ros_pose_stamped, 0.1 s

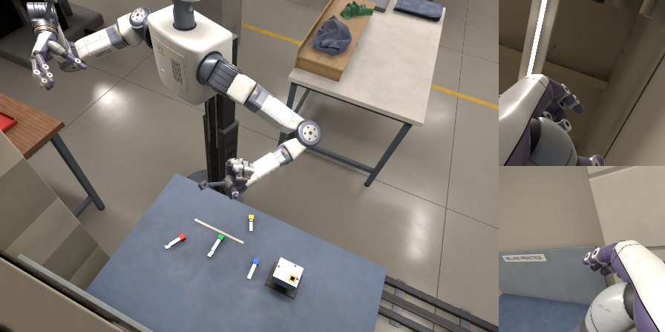R 465 -33 612, -15 84 -53, 93 30 20, 96, tips 15 -12 123, 21 106 124, 4 106 125, -13 107 122, -28 104 102. L 348 546 534, 54 66 52, 37 37 -85, 37, tips 15 -11 124, 15 -82 126, 6 -44 75, -10 -40 66, -21 -39 59. Base. Camera 678 838 1224, -46 -36 -81, -68 73 6
right_pose: {position: {x: 0.4646, y: -0.0334, z: 0.6116}, orientation: {x: -0.476, y: -0.734, z: -0.353, w: 0.333}}
right_gripper: {position: 0.0960}
right_thumb: {thumb_x: 0.0149, thumb_y: -0.0120, thumb_z: 0.1231}
right_index: {index_x: 0.0211, index_y: 0.1056, index_z: 0.1242}
right_middle: {middle_x: 0.0039, middle_y: 0.1063, middle_z: 0.1253}
right_ring: {ring_x: -0.0125, ring_y: 0.1067, ring_z: 0.1216}
right_little: {little_x: -0.0281, little_y: 0.1044, little_z: 0.1022}
left_pose: {position: {x: 0.3478, y: 0.5455, z: 0.5339}, orientation: {x: -0.466, y: 0.152, z: -0.313, w: 0.813}}
left_gripper: {position: 0.0370}
left_thumb: {thumb_x: 0.0152, thumb_y: -0.0110, thumb_z: 0.1240}
left_index: {index_x: 0.0153, index_y: -0.0824, index_z: 0.1255}
left_middle: {middle_x: 0.0060, middle_y: -0.0436, middle_z: 0.0747}
left_ring: {ring_x: -0.0095, ring_y: -0.0401, ring_z: 0.0660}
left_little: {little_x: -0.0211, little_y: -0.0394, little_z: 0.0594}
base: {forward: 0.0000, left: 0.0000, turn_left: 0.000}

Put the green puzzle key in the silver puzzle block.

right_pose: {position: {x: 0.4646, y: -0.0335, z: 0.6115}, orientation: {x: -0.476, y: -0.733, z: -0.353, w: 0.333}}
left_pose: {position: {x: 0.3378, y: 0.5579, z: 0.4927}, orientation: {x: -0.546, y: 0.135, z: -0.319, w: 0.763}}
left_gripper: {position: 0.0367}
left_thumb: {thumb_x: 0.0152, thumb_y: -0.0117, thumb_z: 0.1239}
left_index: {index_x: 0.0154, index_y: -0.0825, index_z: 0.1256}
left_middle: {middle_x: 0.0060, middle_y: -0.0435, middle_z: 0.0740}
left_ring: {ring_x: -0.0098, ring_y: -0.0401, ring_z: 0.0663}
left_little: {little_x: -0.0209, little_y: -0.0394, little_z: 0.0593}
base: {forward: 0.0000, left: -0.0001, turn_left: 0.000}
